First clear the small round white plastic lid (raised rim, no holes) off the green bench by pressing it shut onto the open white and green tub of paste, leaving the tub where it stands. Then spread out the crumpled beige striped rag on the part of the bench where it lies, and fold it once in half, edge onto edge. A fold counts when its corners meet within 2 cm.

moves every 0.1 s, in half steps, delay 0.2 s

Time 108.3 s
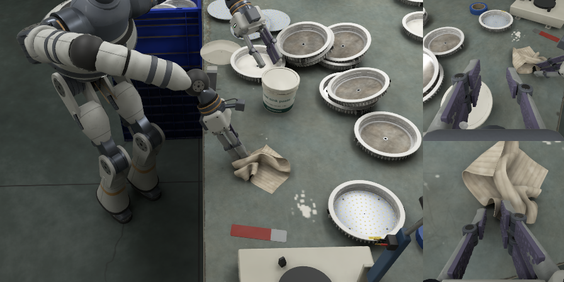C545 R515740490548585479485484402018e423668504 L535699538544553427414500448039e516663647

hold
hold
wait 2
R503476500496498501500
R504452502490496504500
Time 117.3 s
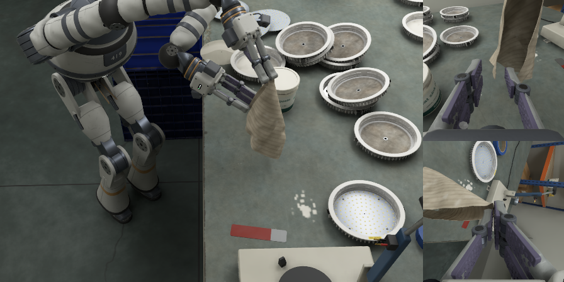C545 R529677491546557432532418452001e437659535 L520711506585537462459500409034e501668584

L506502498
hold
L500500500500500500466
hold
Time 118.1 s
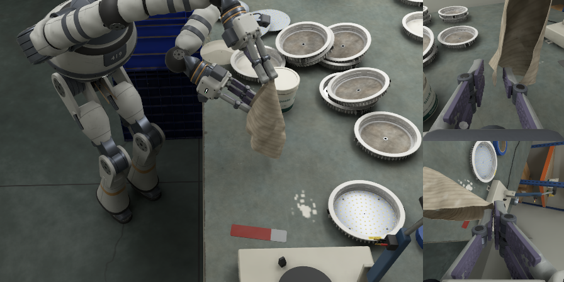C545 R529677491546557432532418452001e437659535 L523712504584537461458500409007e501668584

hold
hold
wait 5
R499498487499498499500 L510494496507508493500
R500496473499494499500 L520488493516516488500e508496509
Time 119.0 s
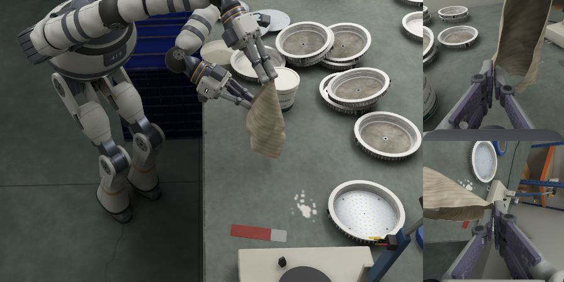C545 R529677491546557432532418452001e437659535 L523712504584537461458500409001e501668584

R500496460497492497500 L531484486524522482500
R500496455499492496500 L536482484531526478500
R499498450499490496500 L541478483534530475500
R499498450499490496500 L541474483536532474500
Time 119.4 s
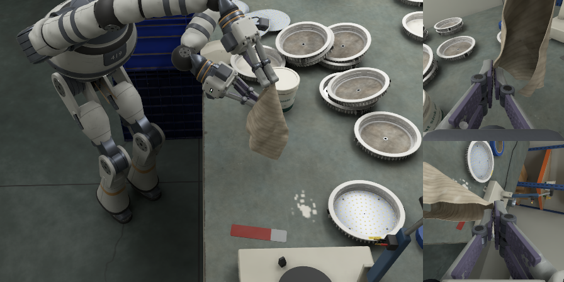C545 R529676483550555433532417455001e434658529 L529709502583534455447520417001e503666587

R499502450496490496500 L541474480536532474500
R500506452498490494500 L541476477536532474500
R500508452498488494500 L541476477534532475500
R500512455498488494500 L541474477534532475500
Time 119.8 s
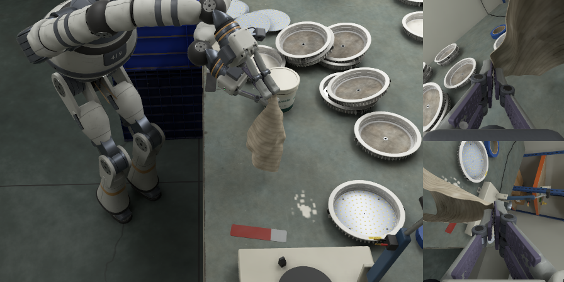C545 R529677473556553436532415458001e431657522 L537704497578532446438549440001e504662591

R500514457497490497500 L540476476534532475500e502492509
R503518458497492497500 L537476473534532475500e501496504
R504522459498490494500 L537478473536532474500
R504524462498490494500 L537478470536532474500
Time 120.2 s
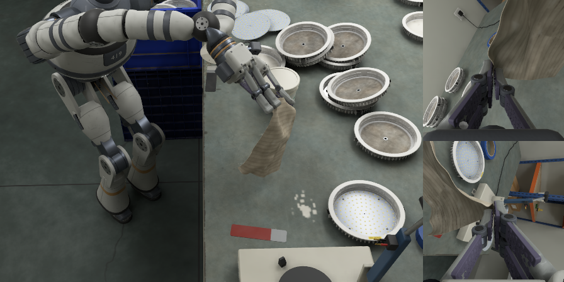C545 R529680464562550440533414462001e428660515 L546699492570533437438572469001e504660593

R504526462498490494500 L535480467536532474500
R508530464498490494500 L535480467534530475500
R508530464496490496500 L533478465533530474500
R506530468497490497500 L531478462531530475500
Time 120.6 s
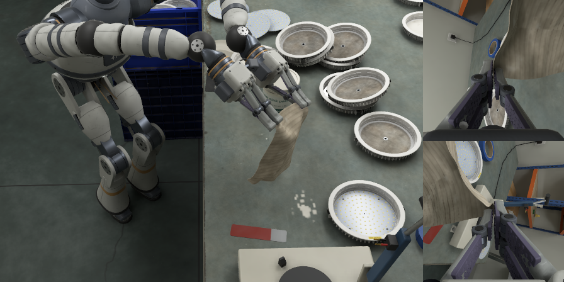C545 R530685456569546444532412466001e427665509 L553695486562538431450586503001e501660589

R507526475499492496500 L526480466527526479500
R507522481499494496500 L520488474521520484500
R504512489 L512496487512512489500
R502504496
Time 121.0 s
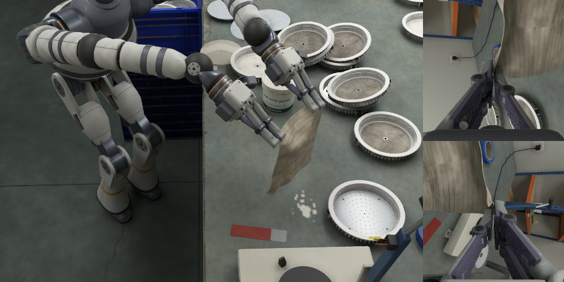C545 R531691450573544448532410469001e427671506 L559691479555544429466590528001e500669582

hold
L499500499
hold
hold
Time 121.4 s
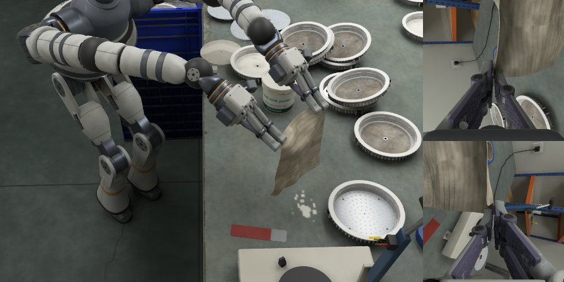C545 R532692450573544448531410469001e428672506 L559691478554544428469590531001e499671581

hold
hold
hold
hold
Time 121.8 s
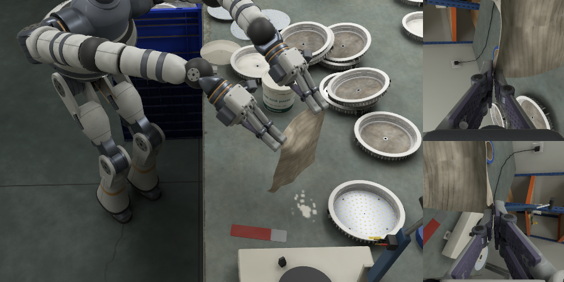C545 R532692450573544448531410469001e428672506 L559691478554544428468590531001e499671581

hold
hold
hold
hold
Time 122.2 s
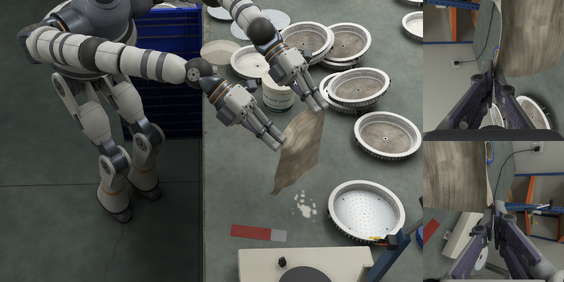C545 R532692450573544448531410469001e428672506 L559691478554544428468590531001e499671581

hold
hold
hold
R497514503503500503500 L497514503503500503500
R494528505505500509500 L494528505508500506500
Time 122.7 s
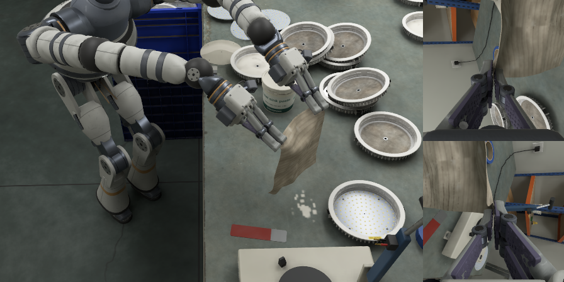C545 R532692450573544448532410469001e428672506 L559691478554544428468590531001e499671581

R488538511509500513500 L488540511514500509500
R482542519513498518500 L481542517518500514500
R474540525517500522500 L474540525523500517500
R468538531518500527500 L470538532527500521500
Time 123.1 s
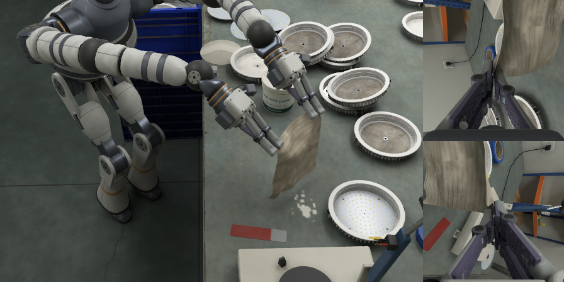C545 R529699452569553451539415464001e427672505 L557699480551553432463585538001e500671581

R465540536521500530500 L464540535528500523500
R462544536521498530500 L462544536530502524500
R461550537521498530500 L461550537531502523500
R459554539522500531500 L459554539531500523500
